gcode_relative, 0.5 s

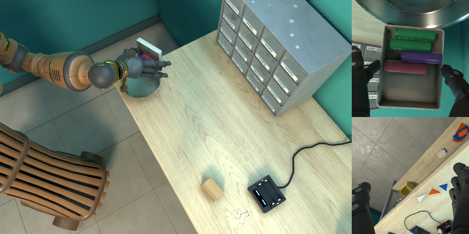R 700 -238 1114, 0 0 -100, 0 100 0, 126, tips 0 -75 145, 23 74 147, 0 74 147, -23 74 147. L 425 451 997, 29 75 -59, -93 36 0, 93, tips 0 58 145, 23 -84 143, 0 -53 147, -23 -78 145. Camera 693 -70 1825, -13 37 -92, 97 26 -3

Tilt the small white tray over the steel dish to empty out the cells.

T1 G91 G1 X-0.2 Y0.9 Z0.0 A0.0 B0.0 C0.1 S126.1
T2 G91 G1 X-4.0 Y-2.3 Z-0.8 A3.6 B-1.3 C0.0 S78.3
